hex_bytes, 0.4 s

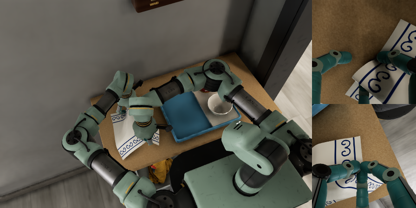R -81 922 429, 1 100 -3, -64 -2 -77, 0, tips 0 -15 144, 4 -2 145, -4 -1 145. L -180 990 632, -5 99 15, 97 9 -22, 45, tips 0 32 144, 26 -15 145, -26 -15 145. Base. Camera 1006, -4 84 54, 100 5 0

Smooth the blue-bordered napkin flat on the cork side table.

800800800800800800BD08008008008008008008008008007D780E803800800800DFF8007C37E95D9941727A2393C725800800800
